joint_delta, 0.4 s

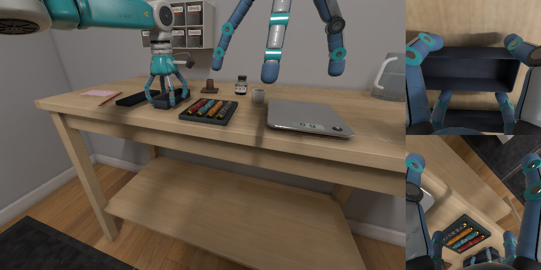R joints 87 14 -51 84 81 -111 -6, 418 29 153, 0 0 -100, 0 100 0, 126, tips 0 -73 123, 72 0 123, 0 72 123, -72 0 123. L joints 74 39 -56 45 -105 88 -117, 632 322 25, 5 -1 -100, -72 -70 -3, 91, tips 0 53 124, 52 0 124, 0 -52 124, -52 0 123. Torso joints 411. Head 20 28. Camera 163 31 175, 83 30 -47, 34 -94 0

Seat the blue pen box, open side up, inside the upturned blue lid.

R502500501499501499500500 L501501500501500502500490t500494499i496500500m500504500r506500501 E499500
